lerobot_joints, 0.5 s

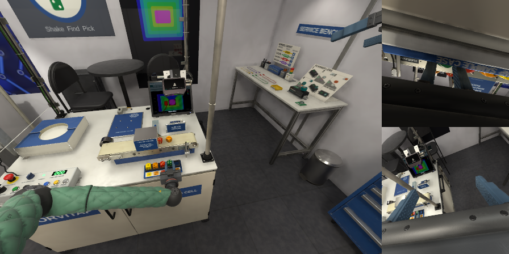R joints 4 74 51 134 -99 90 38, 507 -540 1544, 87 5 -49, -2 -99 -14, 110. L joints 56 28 -106 107 -37 -89 -72, 711 -4 896, 100 0 -7, 0 100 0, 29. Torso joints 830. Base. Camera 145 -22 1602, 77 -15 -62, -19 -98 0
{"right_j1.pos": 3.7, "right_j2.pos": 73.8, "right_j3.pos": 51.3, "right_j4.pos": 134.2, "right_j5.pos": -98.6, "right_j6.pos": 89.8, "right_j7.pos": 38.3, "right_grip.pos": 100, "left_j1.pos": 55.6, "left_j2.pos": 28.2, "left_j3.pos": -105.6, "left_j4.pos": 107.3, "left_j5.pos": -36.9, "left_j6.pos": -89.0, "left_j7.pos": -71.9, "left_grip.pos": 26, "t1.pos": 829.8, "forward.pos": 0.0, "left.pos": 0.0, "turn_left.pos": 0.0}

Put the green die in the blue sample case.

{"right_j1.pos": 3.7, "right_j2.pos": 73.9, "right_j3.pos": 51.3, "right_j4.pos": 134.2, "right_j5.pos": -98.6, "right_j6.pos": 89.8, "right_j7.pos": 38.4, "right_grip.pos": 100, "left_j1.pos": 55.6, "left_j2.pos": 28.1, "left_j3.pos": -105.6, "left_j4.pos": 107.3, "left_j5.pos": -36.9, "left_j6.pos": -89.0, "left_j7.pos": -72.0, "left_grip.pos": 40, "t1.pos": 829.7, "forward.pos": 0.0, "left.pos": 0.0, "turn_left.pos": 0.0}
